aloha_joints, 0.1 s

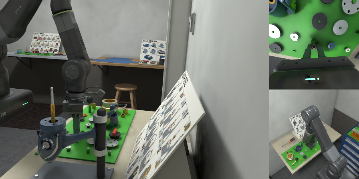R joints -3 51 109 0 20 -17, 441 -45 13, 0 0 -100, 35 -94 0, 21. Torso joints 471. Base. Camera 747 -768 373, -13 96 -25, 99 15 5
[-0.053, 0.896, 1.905, -0.005, 0.343, -0.297, 0.19, 0.471, 0.000, 0.000, 0.000]

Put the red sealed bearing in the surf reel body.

[-0.054, 0.862, 1.911, -0.004, 0.371, -0.297, 0.14, 0.471, 0.000, 0.000, 0.000]
